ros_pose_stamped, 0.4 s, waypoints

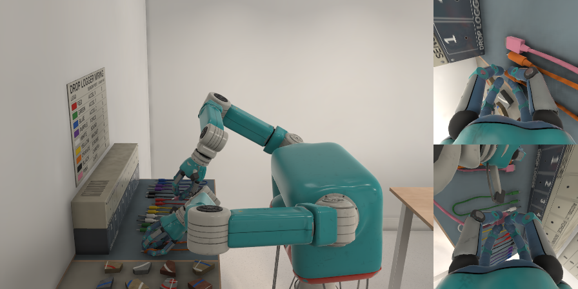R 459 -23 130, 51 0 -86, 60 -71 35, 8, tips 0 -16 122, 6 0 117, 0 5 116, -17 0 122. L 540 103 18, 77 12 -63, -34 -76 -55, 14, tips 0 14 123, 14 0 123, 0 -14 123, -15 0 123. Base. Camera 379 1142 650, -3 -96 -29, -100 3 2
right_pose: {position: {x: 0.4591, y: -0.0230, z: 0.1300}, orientation: {x: 0.894, y: 0.365, z: 0.242, w: 0.099}}
right_gripper: {position: 0.0079}
right_thumb: {thumb_x: 0.0000, thumb_y: -0.0161, thumb_z: 0.1222}
right_index: {index_x: 0.0063, index_y: 0.0000, index_z: 0.1171}
right_middle: {middle_x: 0.0000, middle_y: 0.0052, middle_z: 0.1165}
right_ring: {ring_x: -0.0169, ring_y: 0.0000, ring_z: 0.1217}
left_pose: {position: {x: 0.5399, y: 0.1033, z: 0.0183}, orientation: {x: -0.857, y: 0.284, z: -0.383, w: 0.196}}
left_gripper: {position: 0.0144}
left_thumb: {thumb_x: 0.0000, thumb_y: 0.0139, thumb_z: 0.1233}
left_index: {index_x: 0.0138, index_y: 0.0000, index_z: 0.1231}
left_middle: {middle_x: 0.0000, middle_y: -0.0139, middle_z: 0.1231}
left_ring: {ring_x: -0.0147, ring_y: 0.0000, ring_z: 0.1227}
base: {forward: 0.0000, left: 0.0000, turn_left: 0.000}

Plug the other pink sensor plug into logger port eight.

right_pose: {position: {x: 0.4600, y: -0.0232, z: 0.1295}, orientation: {x: 0.894, y: 0.365, z: 0.242, w: 0.099}}
right_gripper: {position: 0.0000}
right_thumb: {thumb_x: -0.0010, thumb_y: -0.0030, thumb_z: 0.1158}
right_index: {index_x: -0.0025, index_y: 0.0000, index_z: 0.1114}
right_middle: {middle_x: 0.0000, middle_y: -0.0024, middle_z: 0.1118}
right_ring: {ring_x: 0.0071, ring_y: 0.0050, ring_z: 0.1067}
left_pose: {position: {x: 0.5390, y: 0.1014, z: 0.0106}, orientation: {x: -0.859, y: 0.286, z: -0.379, w: 0.192}}
left_gripper: {position: 0.0000}
left_thumb: {thumb_x: 0.0000, thumb_y: -0.0207, thumb_z: 0.0941}
left_index: {index_x: -0.0282, index_y: 0.0000, index_z: 0.0800}
left_middle: {middle_x: 0.0000, middle_y: 0.0280, middle_z: 0.0801}
left_ring: {ring_x: 0.0290, ring_y: 0.0000, ring_z: 0.0789}
